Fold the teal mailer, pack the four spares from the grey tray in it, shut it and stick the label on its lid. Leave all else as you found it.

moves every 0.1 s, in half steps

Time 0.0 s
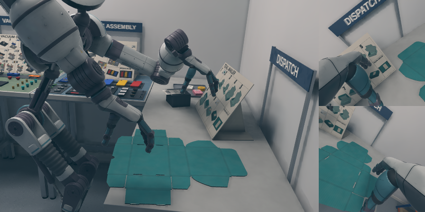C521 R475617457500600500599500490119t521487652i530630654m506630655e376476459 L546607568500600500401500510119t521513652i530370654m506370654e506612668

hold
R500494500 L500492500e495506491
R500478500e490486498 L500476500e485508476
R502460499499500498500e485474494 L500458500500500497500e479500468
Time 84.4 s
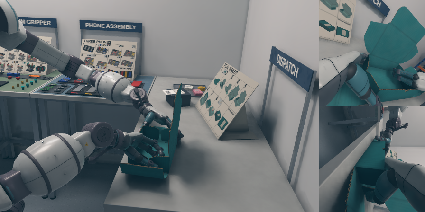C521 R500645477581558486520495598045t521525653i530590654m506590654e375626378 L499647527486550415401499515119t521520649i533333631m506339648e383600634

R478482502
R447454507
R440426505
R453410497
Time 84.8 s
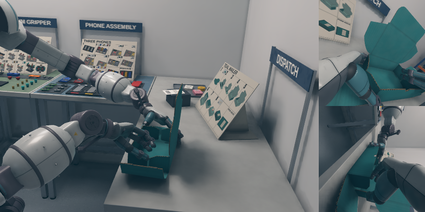C521 R490634478581557486520495598044t521525653i530590654m506591654e373625375 L499647527486550415401498516119t522520649i533333631m506339648e383600634

R475408479505498506500
R489420458511494514500
R496442438516490520500
R500470430520488525500
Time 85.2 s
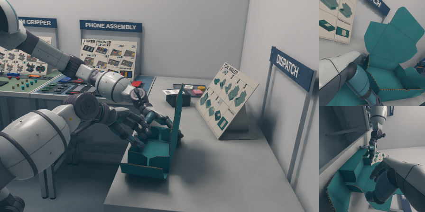C521 R487619469575566496516489598044t521526653i530591654m506591654e375613363 L499647527486550415401498516119t522520649i533333631m506339648e384600634

R502486426524486527500
R503492428526486528500
R505494427524486527500
R505494427524486527500
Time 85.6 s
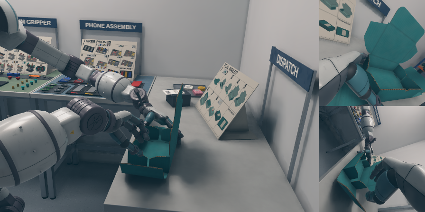C521 R486618455561578515509474596044t521526653i530591654m506591654e372595347 L499647527486550415401498516119t522520649i533333631m506339648e383600634

R506494425524488527500
R509492426524488527500
R507494427524486527500
R506496428524486527500
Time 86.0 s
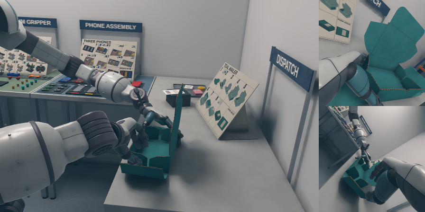C521 R486617441543584535506459591044t521526653i530591654m506591654e368589342 L499647527486550415401498515119t522520649i533333631m506339648e383600634

R506510431524488527500
R503526433523488525500
R502550452518490522500
R504572476510494512500
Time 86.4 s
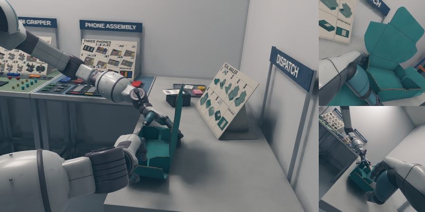C521 R485624430526583550507447584044t521526653i530591654m506591654e368594345 L499647527486550415401498515119t522520649i533333631m506339648e384600634

R503586497
R501588504500500503500e501532523
R504568515e505524519
R507538528e511518517
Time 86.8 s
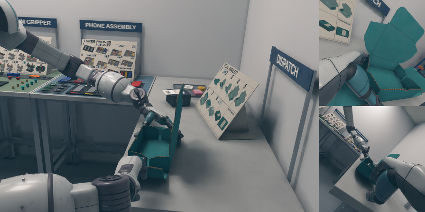C521 R486639431524582551507446584044t521526653i530591654m506591654e368602350 L499647527486550415401498516119t522520649i533333631m506339648e384600634

R510500541e516508513
R511464548e522496508
R512450560e528492509
R514454568e531496513
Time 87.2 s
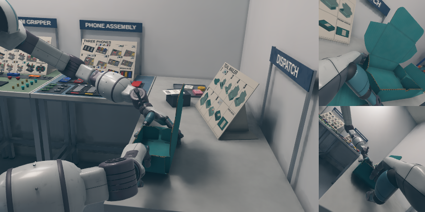C521 R488633444524583550507447584044t521526653i530591654m506590654e373602353 L499647527486550415401498516119t522520649i533333631m506339648e384600634

R515462575e536502519
R514470574e536506522
R514482574m499501500e534508526
R516490570
